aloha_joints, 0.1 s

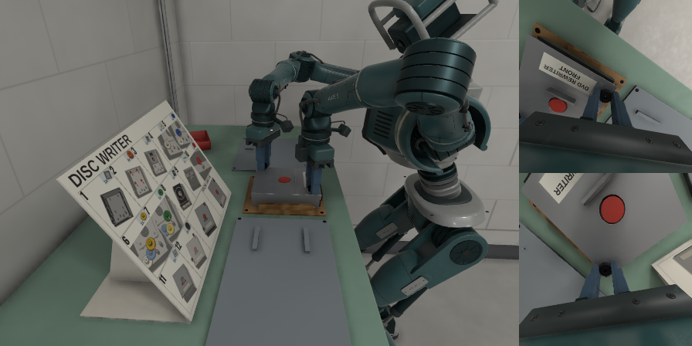R joints 105 0 -99 76 -74 85 -79, 451 75 56, 1 0 -100, 45 89 1, 21. L joints -38 131 46 134 113 -69 86, 318 202 57, 0 0 -100, -33 94 1, 20. Torso joints 301. Base. Camera 385 914 448, 8 -89 -45, -100 -9 -1
[-0.672, 2.281, 0.795, 2.335, 1.970, -1.207, 1.509, 0.19, 1.826, -0.002, -1.725, 1.328, -1.290, 1.481, -1.375, 0.19, 0.301, 0.000, 0.000, 0.000]

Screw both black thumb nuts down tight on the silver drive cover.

[-0.719, 2.256, 0.846, 2.330, 1.953, -1.243, 1.041, 0.10, 1.855, -0.009, -1.763, 1.326, -1.253, 1.456, -0.913, 0.10, 0.301, 0.000, 0.000, 0.000]
